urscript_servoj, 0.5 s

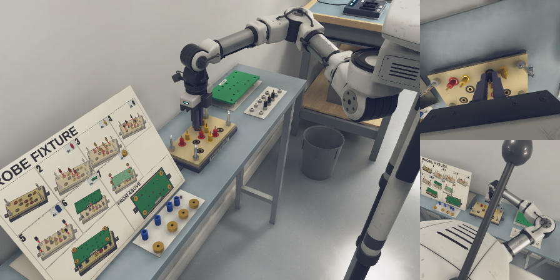R joints 44 101 -91 110 -80 85 -114, 697 94 49, 0 0 -100, 1 -100 0, 12. Torso joints 632. Base. Camera 176 874 710, 41 -67 -61, -86 -51 -1
servoj([0.7632, 1.7613, -1.5900, 1.9241, -1.3987, 1.4912, -1.9970])
rq_move(228)
set_torso([0.632])
set_base([0.000, 0.000, 0.0000])

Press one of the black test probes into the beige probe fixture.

servoj([0.7595, 1.7486, -1.6073, 1.9252, -1.4173, 1.4771, -1.9939])
rq_move(255)
